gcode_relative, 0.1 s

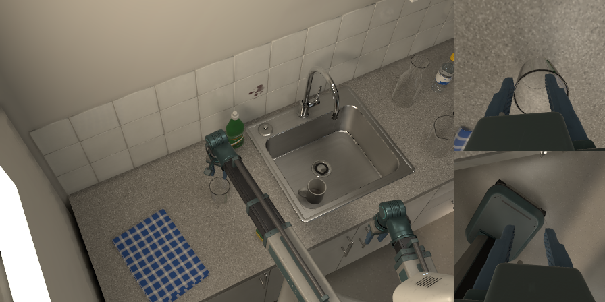R 414 39 1030, -1 0 -100, 50 -87 0, 36. L 488 646 1029, 0 0 -100, 0 -100 0, 38. Camera -387 295 2710, 50 18 -85, 33 -95 -1

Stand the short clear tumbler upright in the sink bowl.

T2 G91 G1 X-7.3 Y7.6 Z0.0
